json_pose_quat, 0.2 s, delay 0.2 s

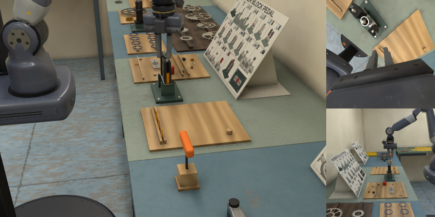R 465 -67 1027, 0 0 -100, 91 -42 0, 20. Base. Camera 295 -1205 1456, 13 87 -47, 99 -15 -2
{"arm": {"position": [0.465, -0.067, 1.027], "rotation": [0.002, -0.844, -0.537, 0.000], "gripper": 0.020}, "base": [0.000, 0.000, 0.000]}

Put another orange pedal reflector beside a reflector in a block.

{"arm": {"position": [0.455, -0.094, 1.013], "rotation": [0.002, -0.908, -0.419, 0.000]}}
